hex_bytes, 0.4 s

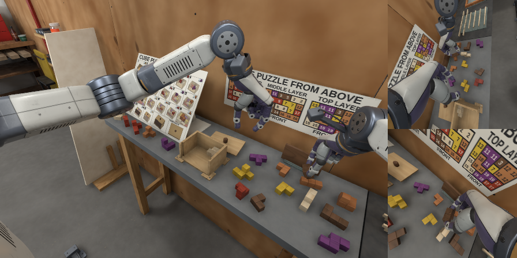R 332 412 384, -24 97 -5, 44 15 89, 23, tips 15 20 125, 15 70 126, 6 44 66, -10 42 58, -22 41 53. L 142 295 423, -16 99 -4, -99 -16 5, 20, tips 15 -22 124, 15 -71 126, 6 -44 74, -10 -40 66, -21 -39 60. Camera 516, 0 59 81, 100 0 0

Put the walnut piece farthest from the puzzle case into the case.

9787677FCA40B9AB8DECC8008008008008008008008008008008008008008008008027FA800800800800CA9800800800800800800800800800800800800800800800
